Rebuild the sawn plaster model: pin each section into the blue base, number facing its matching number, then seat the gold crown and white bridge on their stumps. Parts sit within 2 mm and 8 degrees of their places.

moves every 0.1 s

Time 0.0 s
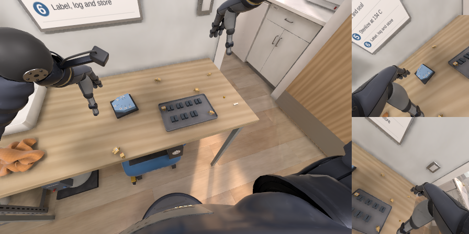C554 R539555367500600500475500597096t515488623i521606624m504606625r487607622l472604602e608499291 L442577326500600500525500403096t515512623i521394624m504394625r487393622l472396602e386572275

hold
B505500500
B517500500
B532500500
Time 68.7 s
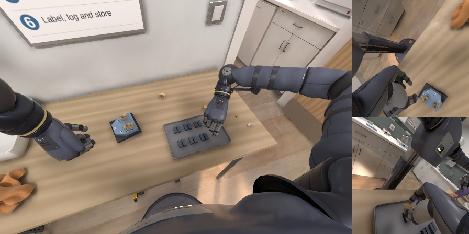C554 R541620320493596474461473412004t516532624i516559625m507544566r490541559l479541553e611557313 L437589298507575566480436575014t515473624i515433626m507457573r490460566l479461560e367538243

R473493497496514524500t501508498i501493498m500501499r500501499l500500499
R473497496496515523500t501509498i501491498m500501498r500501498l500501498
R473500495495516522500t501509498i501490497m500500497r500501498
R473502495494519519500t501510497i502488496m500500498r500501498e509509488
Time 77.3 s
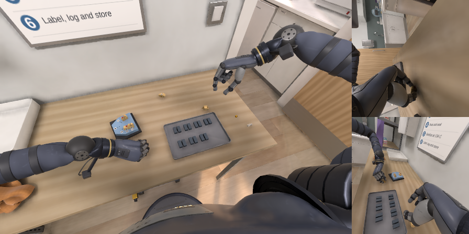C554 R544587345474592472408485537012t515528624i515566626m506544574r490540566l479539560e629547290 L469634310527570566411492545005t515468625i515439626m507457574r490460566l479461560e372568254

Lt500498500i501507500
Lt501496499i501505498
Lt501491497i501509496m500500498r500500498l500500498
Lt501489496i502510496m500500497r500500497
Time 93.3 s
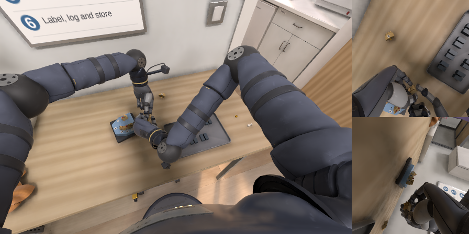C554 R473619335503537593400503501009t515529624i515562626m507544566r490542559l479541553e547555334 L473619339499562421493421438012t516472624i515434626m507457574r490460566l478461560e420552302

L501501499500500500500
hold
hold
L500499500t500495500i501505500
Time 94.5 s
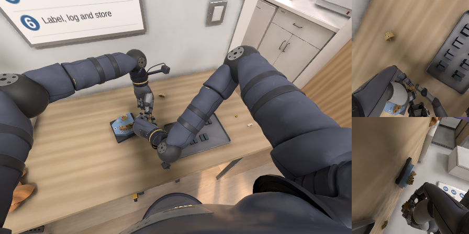C554 R473619335503537593400503502009t515529624i515563626m507544566r490542559l479541553e547555334 L473619339499562421493421438002t515466624i516440626m507457572r490460564l479461558e420552302

Rt500501500i500499500 Lm500500497r500500497l501500497
Rt500499500i500501500m500500499 Lm500500497r500500497l501500497
Rt501498500i500502500m500500499 Lm500500497
Rt501497500i500503500 Lm500500497r500500497l500500498
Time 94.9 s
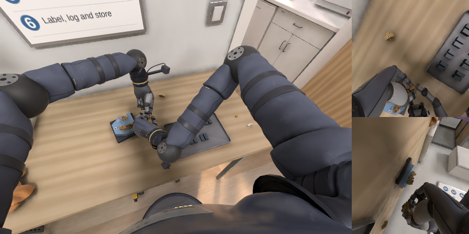C554 R473619335503537593400503502012t515527625i515564626m507544565r490542559l479541553e547555334 L473619339499562421493421438002t515466624i516441626m507456569r491460561l480461555e420552302

Rt501496500i500504500 Li502512496m500500497r499500497l500500498
Rt500493500i500508500m500499503r500499503l500499502
Rt500496500i500506500m500498504r500499505l500498503 Lm500500497r500499498l500499498
Rm499500506
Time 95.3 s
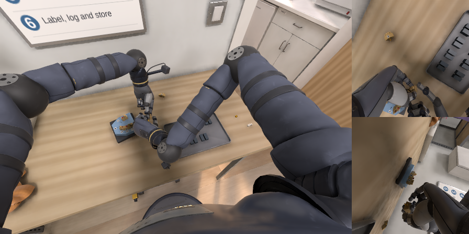C554 R473619335503537593400503502021t515522625i515572626m507543569r490541562l478539556e547555334 L473619339499562421493421439003t515466624i516441626m507456565r490460558l479460552e420552302

Rm499501506r500499504l501499503
Rr500500502 Lt501488496m500499498r499499499l500499499
Rr500500502
Rm500500501l500500501
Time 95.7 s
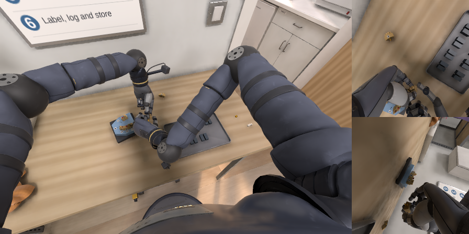C554 R473619335503537593400503502022t515522625i515572626m506544573r490541565l479538558e547555334 L473619339499562421493421438003t515466624i516441626m507455563r490459557l478459551e420552302

Lt501489497r500499499l500499499
R500500499l500501501 L500500500
R500498495e501504500
R500496491e503508500
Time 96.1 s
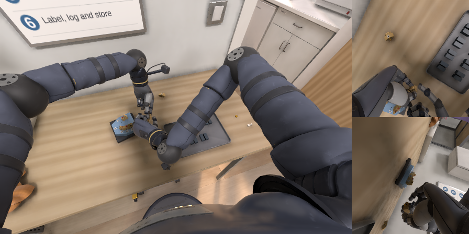C554 R473618334502537593400503501022t515522625i515572626m506544574r490541566l479539559e547555334 L473619339499562421493421439003t515466624i516441626m507455563r490458556l478458551e420552302

R500493485e503514499
R501491482e504516499
R509489490e514513499
R518487503
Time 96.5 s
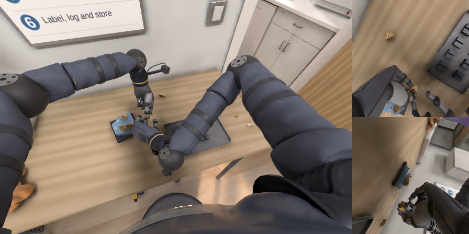C554 R476614329503537593400503502022t515522625i515572626m506544574r490541566l479539559e551561334 L473619339499562421493421438003t515466624i516441626m507455563r490458556l478458551e421552302

R528484519
R536481531e554470499
R542481538e564467493 Lt501490497r500499500
R542481540e573477483 L500500499
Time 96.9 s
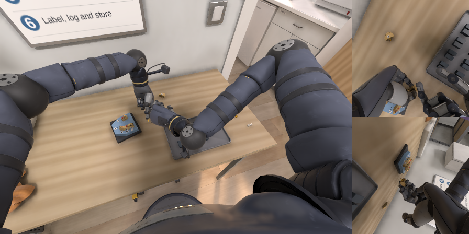C554 R492606343503537593400503501022t515522625i515572626m506544574r490541566l479539559e573550333 L473619339499562421493421439003t515465624i516440626m507455563r490457556l478458551e420552302

R542481540e573485474 L497500499502498501500
R542481540e569492467 L494498499504494502500
R540483537 L487497499508490505500
R536485533 L482497498511486507500
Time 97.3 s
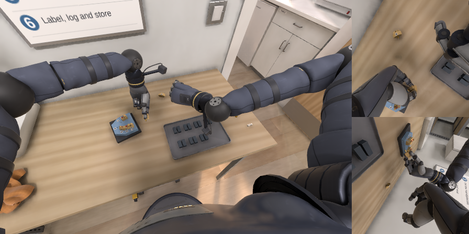C554 R510599359503537593400503502022t515522625i515572626m506544574r490541566l479539559e603545319 L469618338504569427505427431003t516465624i516440626m507455563r490457556l478458551e415549300

R526489524 L478497497514483508500
R516493516 L475496497516480509500
R508496508 L475496497516479510500e476477484
L476496497516479510500e483479487
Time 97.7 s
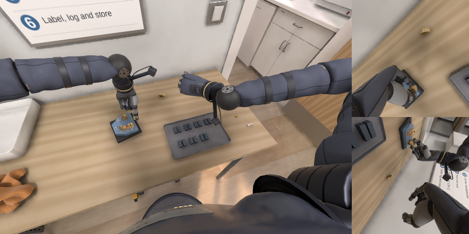C554 R517596366502537593400503501022t515522625i515572626m506544574r490541566l479539559e612543312 L459617338512585449536448423003t516465624i516440626m507455563r490457556l478458551e404541294

L477495497516480510500e485481487
L477495497516479510500
L477496497517479511500
L477497496516479511500
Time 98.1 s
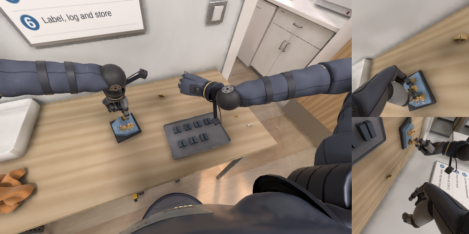C554 R516596366503537593400503501022t515522625i515572626m506544574r490541566l479539559e612543312 L450616338511596473563472427003t516465624i516440626m507455563r490457556l478458551e398534289

L478498497515480510500
L480500497514482509500
L485505497512486507500
L490508498508490505500
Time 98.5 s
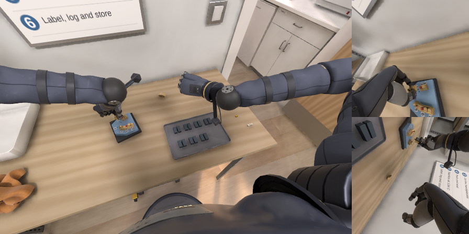C554 R516596365503537593400503501022t515522625i515572626m506544574r490541566l479539559e612543312 L441617337502600498583497445003t516465624i516440626m507455563r490457556l478458551e398533289

L495511499504494503500e505504505
L499512499e506504505
L500510499
L500506499500500500500
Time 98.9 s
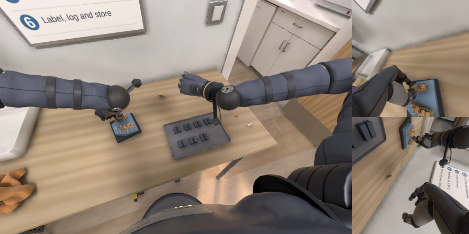C554 R516596365503537593400503501022t515522625i515572626m506544574r490541566l479539559e612543312 L440621337500600500585500448003t516465624i516440626m507455563r490457556l478458551e399535290

L500503499
L500502499
L500501500
hold
L500500500
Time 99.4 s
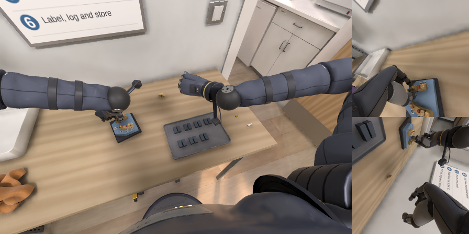C554 R516596365503537593400503501022t515522625i515572626m506544574r490541566l479539559e612543312 L440622337500600500585500448003t516465624i516440626m507455563r490457556l478458551e399536290

hold
hold
L501500500501500502500
L502501501502500503500
L502502501
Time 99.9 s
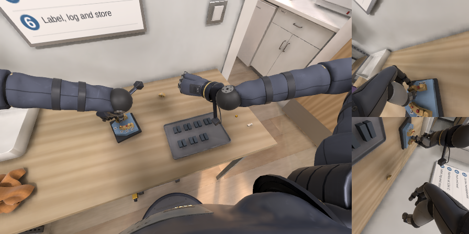C554 R516596365503537593400503502022t515522625i515572626m506544574r490541566l479539559e612543312 L440623337497600502585503448003t516465624i516440626m507455563r490457556l478458551e401536291

L501502501
L500502500500501501500
L500502500
L500502500500500500500
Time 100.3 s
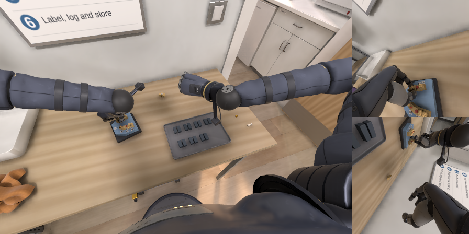C554 R516596365503537593400503502022t515522625i515572626m506544574r490541566l479539559e612543312 L441623337497600502585504447003t516465624i516441626m507455563r490457556l478458551e402536292

hold
L500500500
hold
hold
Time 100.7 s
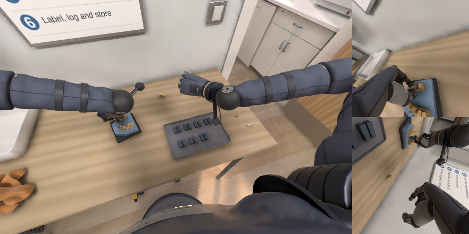C554 R516596365503537593400503502022t515522625i515572626m506544574r490541566l479539559e612543312 L440624338497600502585504447003t516465624i516441626m507455563r490457556l478458551e401537292

L500501500
L500502500
L500503500
L500504499
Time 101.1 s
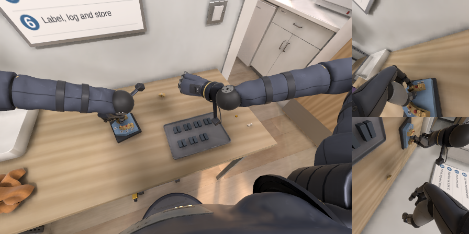C554 R516596365503537593400503502022t515522625i515572626m506544574r490541566l479539559e612543312 L440625338497600502585504448003t516465624i516441626m507455563r490457556l478458551e402537292

hold
hold
hold
R498501501498502502500t500501500i500498500 Lt501495498i501506498
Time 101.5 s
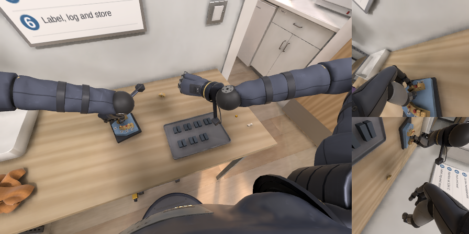C554 R516596366503537593400503502022t515522625i515572626m506544574r490541566l479539559e612543312 L440625337497600502585504447003t516465624i516440626m507455563r490457556l478458551e402538292

R496503502496505505500 Lt500501500i500501500
R494505504493509508500 Lt500501500i500499500
R491506506491512512500 L499499500t500502500i500497500
R489507508488515515500e481507515 L499495500t500503500i500496500
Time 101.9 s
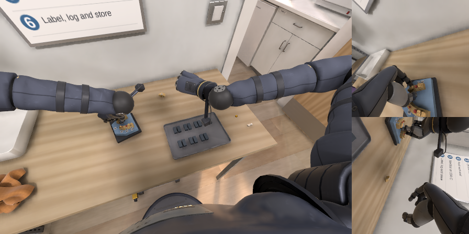C554 R513599368510549587402489518020t516522625i516571626m506544574r490541566l479539559e608546316 L440625337497600502585504447006t516468624i516438626m507455563r490457556l478458551e401538292

R488508509486517517500e478505516 L500490500t500505500i499495500m500500502r500501502l500501501
R487509510486518518500 L498484498500502500500t499503500m500501505r500500504l501502505
R488509510486518518500 L495478496500505500500i499499499m500501504r500501503l500501504
R489509510486517518500 L490475492500511500500m500501507r500502506l501502504
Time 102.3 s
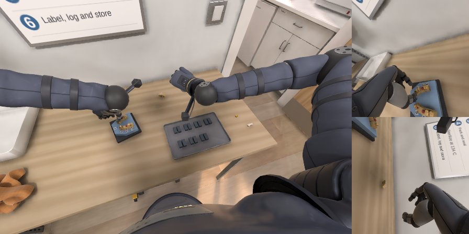C554 R508603372515570570417471547020t516522625i516571626m506544574r490541566l479539559e599549322 L439617336497600502582504442011t515471624i515434625m507456567r490458560l478460555e399533289

R489509509486517518500 L486475488499516500500r500502505l500501504e475479473
R488508509486518518500 L481477484499521500500m499500505l501501504e468480463
R489508510486518518500 L477479482499526499500r500500502e462485452
R489508510486518518500 L476480482499528499500m500500502r500500502e457498443
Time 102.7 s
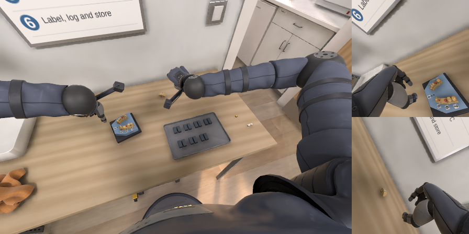C554 R503608375509587548444464574020t516522625i516571626m506544574r490541566l479539559e592554326 L430607329498600501557502418011t515471624i515434625m506457573r490460565l479461559e385525273

R489508510486518518500 L475480482500527500500l500500501e458509437
R490509510486518518500 L474480483500527500500e463517433
R491510510486517518500 L475481483499528500500e470521432
R491510510486517518500 L475482481499528500500
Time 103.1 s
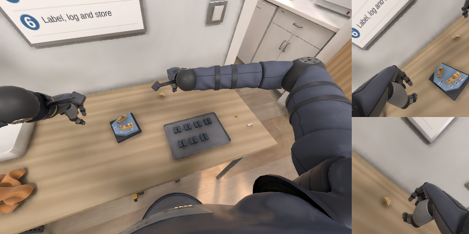C554 R498613379493596527476472593020t516522625i516571626m506544574r490541566l479539559e587559328 L419598322499600501518502402011t515471624i515434625m507457574r490460566l479461559e369531245

R491511510486518518500e488510503 L474481480499528500500
R491511510486518518500 L475481479499528500500
R491511510486517517500 L476482479499528500500
R491514508488514515500 L479484481499526500500
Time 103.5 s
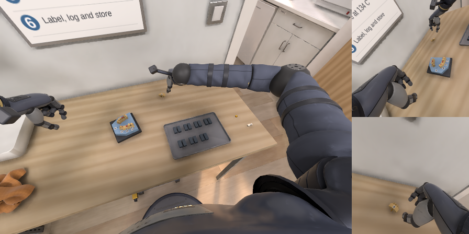C554 R493618383472596511507491599020t516522625i516571626m506544574r490541566l479539559e583565329 L408590313500600501477501403011t515471624i515434625m507457574r490460566l479461559e365541220

R492516507491511512500 L482486485499522500500
R493517505494508508500 L487491490499515500500
R495516503497505504500 L492494494499509500500
R497512501 L496498496499505500500
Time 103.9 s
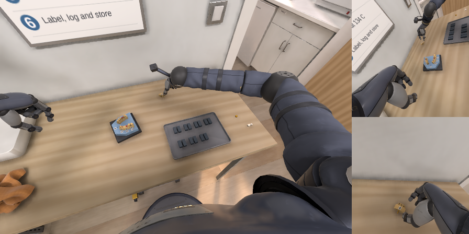C554 R490625385464593507519500598020t516522625i516571626m506544574r490541566l479539559e579570328 L403586308500600500458500409011t515471624i515434625m507457574r490460566l479461559e365545213

R498507500
hold
R500501500
hold
hold
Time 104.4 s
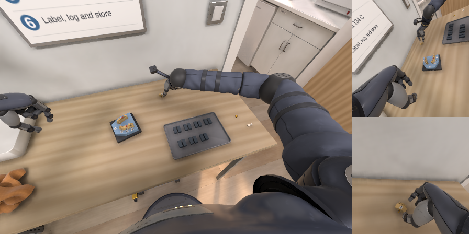C554 R490627385464593507518500598020t516522625i516571626m506544574r490541566l479539559e578572328 L403587308500600500457500410011t515471624i515434625m507457574r490460566l479461559e365545213

R499504500
R497508501
R495512502500499501500e494503501
R495514502
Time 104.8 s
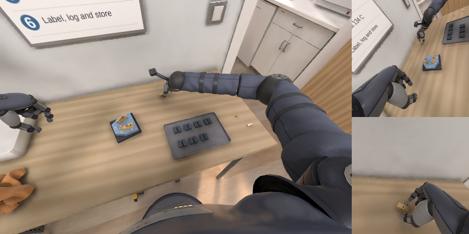C554 R488631385463593507517500598020t516522625i516571626m506544574r490541566l479539559e577573328 L403587308500600500457500410011t515471624i515434625m507457574r490460566l479461559e365545213

R496512501
R497508500
hold
hold
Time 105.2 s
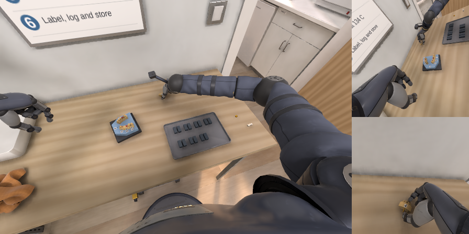C554 R487633385463593507517500598020t515523625i516571626m506544574r490541566l479539559e575574328 L403586308500600500457500410011t515471624i515434625m507457574r490460566l479461559e365545213

Rt499500500
hold
Rt499504500i499494500
Rt499505500
R501502500t500506500i500493500
Rt500505500i501492500
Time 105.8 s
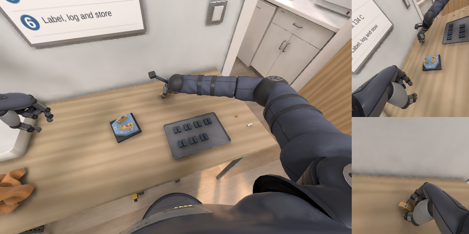C554 R487633385463593507517500598013t515527625i515565626m506544574r490541566l479539559e575574328 L403586308500600500457500410011t515471624i515434625m507457574r490460566l479461559e365545213

Rt500505500i501492500
Rt499503500i500496499
Rt500505498i501493497
Rt500509497i501489496m500500497r500500498l500500498
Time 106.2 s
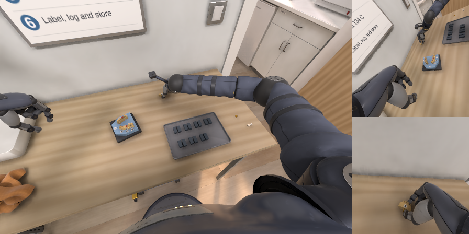C554 R487633385463593507517500598010t515528625i515563626m506544574r490541566l479539559e575575328 L403586308500600500457500410011t515471624i515434625m507457574r490460566l479461559e365545213

R500502499t501513496i502486495r500500497
R500499499t500512497i502487496m500500497l501500497
R500496500m500500497r500500497
R500489501t500499500i500501501m500500497r500500497l501501498
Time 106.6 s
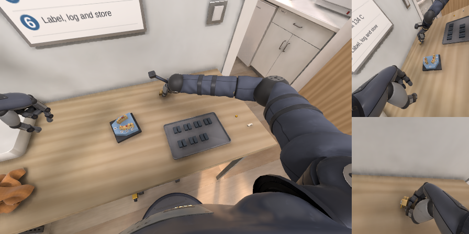C554 R487632385463593507517500598000t516538622i517551622m506544570r490541562l479539556e575574328 L403586308500600500457500410011t515471624i515434625m507457574r490460566l479461559e365545213

R501485501t500498501m500500497l500500498
R501485501t499498502i499504503m500500505r500500505l500500504
R500488500t499499502
R499493500t499501502i499500502r500500504
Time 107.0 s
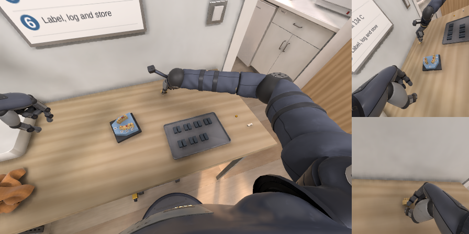C554 R487626385463593507517500598000t515536624i516555625m506544573r490540566l479539559e576572329 L403586308500600500457500410011t515471624i515434625m507457574r490460566l479461559e365545213

Rt500504500i500496500l500500501
R500500500t500505500
Rt500506500
R501499500t500497500i500504500
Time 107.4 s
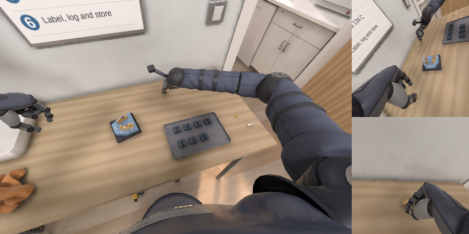C554 R487626385463593507517500598000t515540625i516553626m506544574r490540566l479539559e576572329 L403586308500600500457500410011t515471624i515434625m507457574r490460566l479461559e365545213

R500495500t500488500i498516501
R500491500t500483499i498519500
R501487501500498499500i499514500e502490502
R501484502501495498500i500506499e502487503
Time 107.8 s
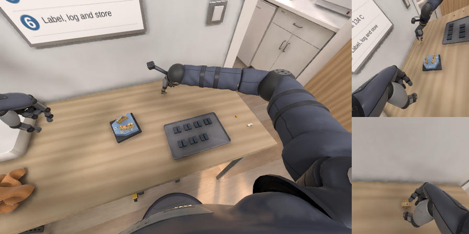C554 R488622386464593506515499599018t515524624i515570626m506544574r490540566l479539559e577570329 L403587308500600500457500410011t515471624i515434625m507457574r490460566l479461559e365545213

R502485505502491496500
R504490508502487494500
R505496511503483493500
R505502512504481492500
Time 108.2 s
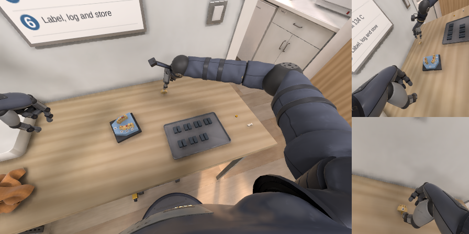C554 R489618390472596503493495600020t515523624i515571625m506544574r490540566l479539559e578565330 L403586308500600500457500410011t515471624i515434625m507457574r490460566l479461559e365545213

R504507510503483493500
R503510507502487495500
R501513504501493497500
R499514502501497499500
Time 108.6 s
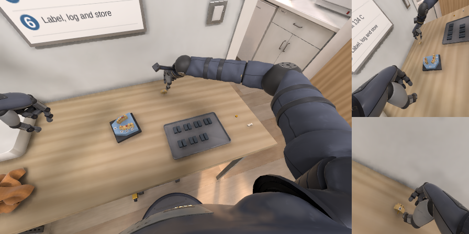C554 R490623392478598501476494597020t515523624i515571625m506544574r490540566l479539559e578565330 L403586308500600500457500410011t515471624i515434625m507457574r490460566l479461559e365545213

R499511501
R499507500e497500501
hold
hold
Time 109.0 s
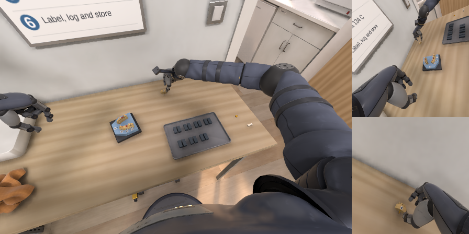C554 R490626392478598502476493597020t515523624i515571625m506544574r490540566l479539559e577565330 L403586308500600500457500410011t515471624i515434625m507457574r490460566l479461559e365545213

R500504499
R499509500
R498513500
R497515500
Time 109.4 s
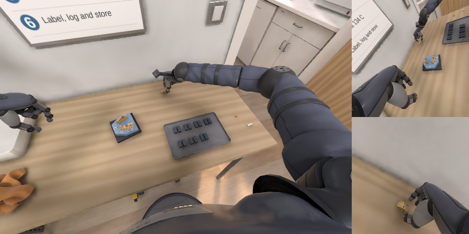C554 R489630392478598502476493597020t515523624i515571625m506544574r490540566l479539559e576567330 L403586308500600500457500410011t515471624i515434625m507457574r490460566l479461559e365545213

R497513500
R498508500
hold
hold
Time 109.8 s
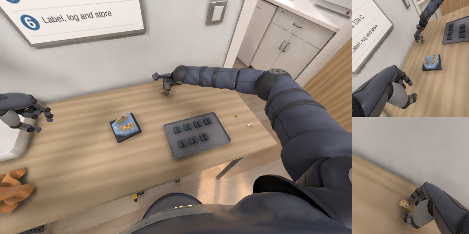C554 R489633393478598502476493597020t515523624i515571625m506544574r490540566l479539559e575569330 L403586308500600500457500410011t515471624i515434625m507457574r490460566l479461559e365545213

R500502500
Rt501500501
Rt501503501i500496500
R500503500t501504500
Rt501505500i500495500
Rt501506500i500495500 L500500501
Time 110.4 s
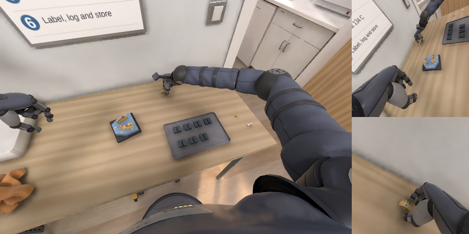C554 R489633393478598502476493597015t515525624i515566625m506544574r490540566l479539559e574569330 L403586308500600500457500410011t515471624i515434625m507457574r490460566l479461559e365545213

Rt500505500i500495500
Rt500505500i500495500
Rt500506500i500495500
Rt500503499i500498499
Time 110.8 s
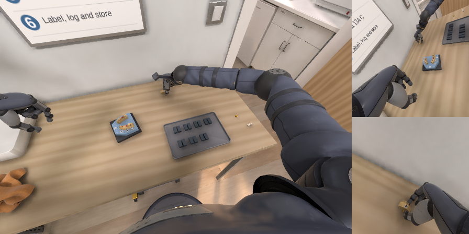C554 R488633393478598502476493597012t515527625i515563626m506544574r490540566l479539559e574569330 L403586308500600500457500410011t515471624i515434625m507457574r490460566l479461559e365545213

Rt501507498i501494498m500500498r500500498l500500498
Rm500500497r500500497
Rt501509498i501494499l500500497
Rm500500497r500500497
